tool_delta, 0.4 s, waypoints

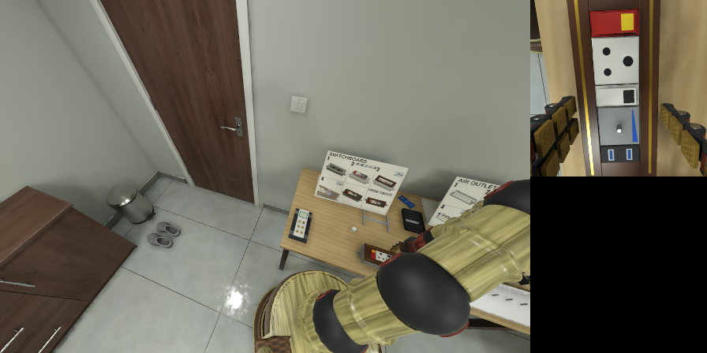R 615 905 228, 0 100 0, 33 0 94, 92. Base. Camera 1742, 0 77 64, 100 0 0

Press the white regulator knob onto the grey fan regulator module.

R500500501500500500505 B500500500
